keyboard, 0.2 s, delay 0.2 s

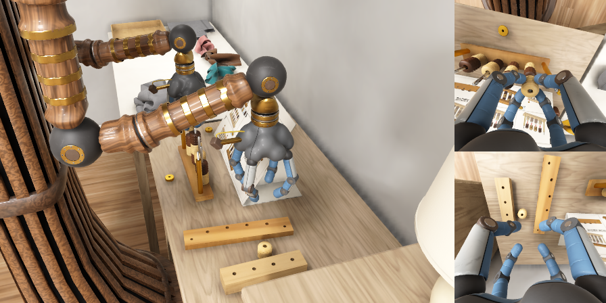R 74 624 769, 0 100 0, 49 -1 87, 58, tips 0 -39 178, 39 0 179, 0 39 178, -40 0 178. L -137 687 1190, 0 100 0, -95 0 32, 31, tips 0 25 179, 26 0 179, 1 -26 179, -25 0 179. Base. Camera 836, -1 56 83, 100 2 0

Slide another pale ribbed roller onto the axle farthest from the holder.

L> f1 x15 index -1 0 0 middle 0 1 0 ring 1 0 0
